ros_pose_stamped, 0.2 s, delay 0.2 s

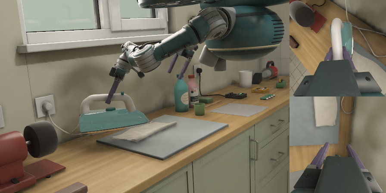R 394 -78 243, 41 22 -89, 91 -5 41, 60. L 418 341 189, 20 47 -86, 71 -67 -20, 29. Camera -542 1127 433, 68 -71 -19, -73 -68 -8
right_pose: {position: {x: 0.3937, y: -0.0782, z: 0.2432}, orientation: {x: 0.686, y: 0.688, z: 0.228, w: 0.067}}
right_gripper: {position: 0.0603}
left_pose: {position: {x: 0.4184, y: 0.3409, z: 0.1894}, orientation: {x: -0.895, y: -0.359, z: -0.186, w: 0.188}}
left_gripper: {position: 0.0292}

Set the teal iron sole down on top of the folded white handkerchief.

right_pose: {position: {x: 0.3945, y: -0.0774, z: 0.2437}, orientation: {x: 0.686, y: 0.688, z: 0.229, w: 0.067}}
left_pose: {position: {x: 0.4074, y: 0.2868, z: 0.1933}, orientation: {x: -0.833, y: -0.487, z: -0.156, w: 0.211}}
left_gripper: {position: 0.0000}
